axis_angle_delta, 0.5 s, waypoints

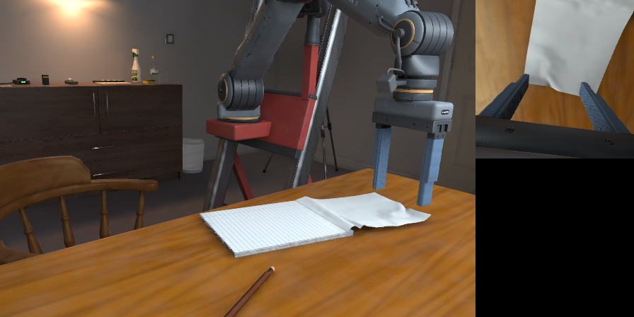R 273 674 41, 0 1 -100, -21 -98 -1, 90. Camera 950 1007 264, -63 -74 -24, -77 64 3

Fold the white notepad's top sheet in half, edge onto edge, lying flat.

position: 2.4 -1.3 0.7; rotation: 0.00 0.00 1.00 28.3; gripper: 11.4
